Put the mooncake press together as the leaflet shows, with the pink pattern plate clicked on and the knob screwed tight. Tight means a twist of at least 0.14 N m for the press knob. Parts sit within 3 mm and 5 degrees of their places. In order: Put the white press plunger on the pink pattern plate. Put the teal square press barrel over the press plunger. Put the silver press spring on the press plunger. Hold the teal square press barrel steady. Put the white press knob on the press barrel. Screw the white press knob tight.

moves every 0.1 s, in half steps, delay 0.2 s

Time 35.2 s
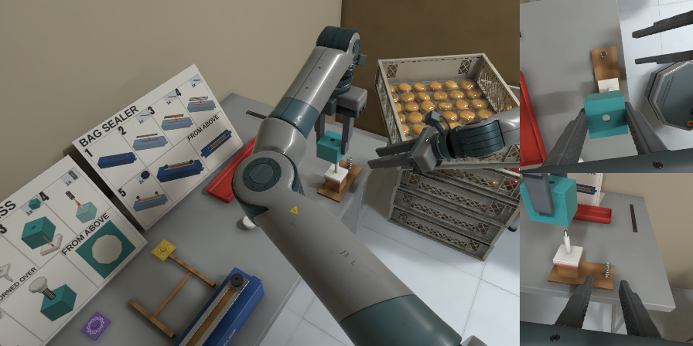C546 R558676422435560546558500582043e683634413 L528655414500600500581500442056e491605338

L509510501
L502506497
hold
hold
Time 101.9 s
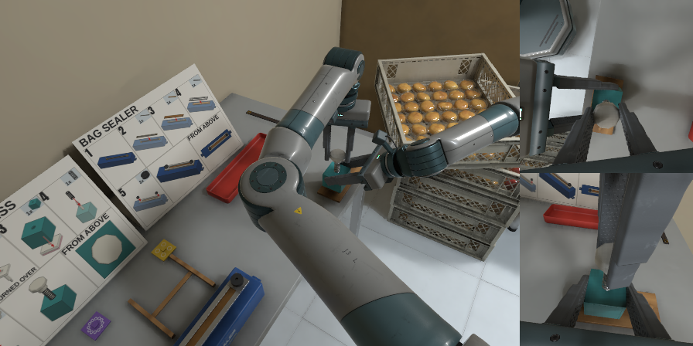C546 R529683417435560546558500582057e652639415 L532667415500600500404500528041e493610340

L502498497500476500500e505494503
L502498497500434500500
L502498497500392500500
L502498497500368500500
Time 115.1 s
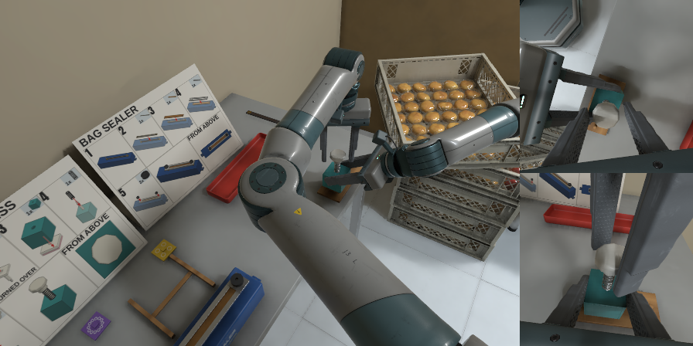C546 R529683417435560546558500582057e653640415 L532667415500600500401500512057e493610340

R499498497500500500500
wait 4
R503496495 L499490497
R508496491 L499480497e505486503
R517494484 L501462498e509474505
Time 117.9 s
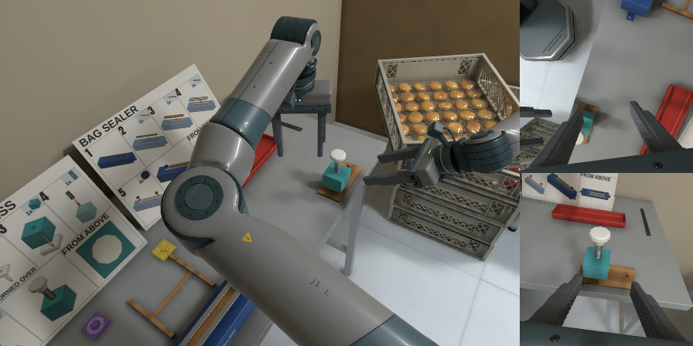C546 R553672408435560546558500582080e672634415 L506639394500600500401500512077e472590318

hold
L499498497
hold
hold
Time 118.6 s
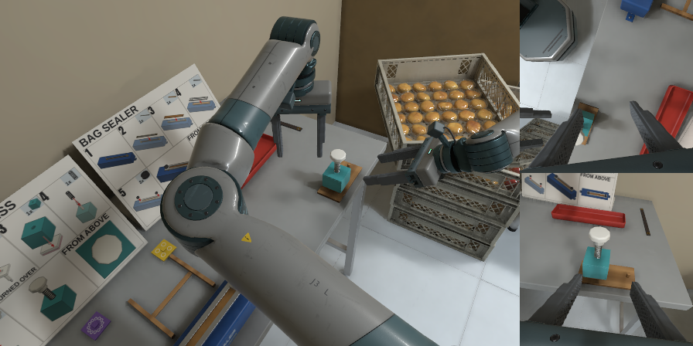C546 R553672408435560546558500582080e672634415 L506639394500600500401500513077e472590318

done
